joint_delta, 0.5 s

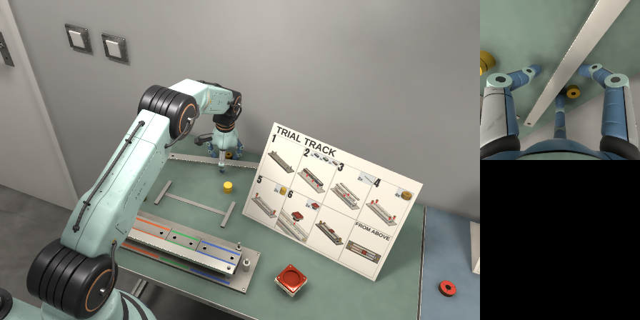R joints 4 57 63 0 54 -18, 639 -49 18, 0 0 -100, 97 24 0, 66, tips 0 -41 146, 35 21 147, -35 21 146. Torso joints 312. Base. Camera -270 -376 1011, 67 20 -71, 34 -94 6

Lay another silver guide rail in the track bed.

R500504501500495500499t500500500i500500500m500500500
